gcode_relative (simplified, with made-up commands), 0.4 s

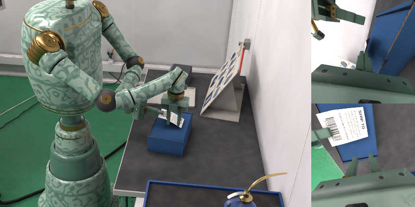R 549 -115 993, -1 0 -100, 100 7 -1, 32. L 469 -36 973, 99 6 -14, -14 -2 -99, 0. Base. Camera 864 -1487 1912, -24 83 -51, 96 29 3

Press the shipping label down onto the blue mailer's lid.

T1 G91 G1 X-1.5 Y60.2 Z-20.8 A0.0 B0.1 C-0.5 S32.1
T2 G91 G1 X-0.4 Y-0.6 Z-25.8 A-0.7 B3.3 C-0.3 S0.0
